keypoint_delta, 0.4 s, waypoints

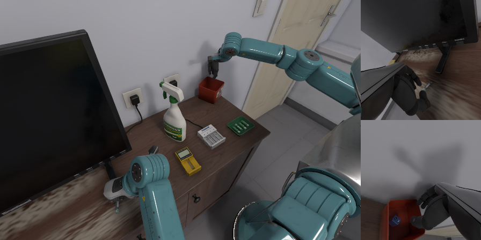R 168 468 765, 0 100 0, -19 0 98, 33, tips 15 23 124, 21 70 125, 4 70 125. L -172 544 179, 1 100 0, 100 -1 9, 7, tips 17 -30 105, 18 -62 107, 6 -44 73. Camera 610, 0 73 68, 100 0 0

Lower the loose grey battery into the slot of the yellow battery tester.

R500500500499500504501500495t500499500i500500500m500500500 L467546491502500506494499497t500501501i499497501m500500501
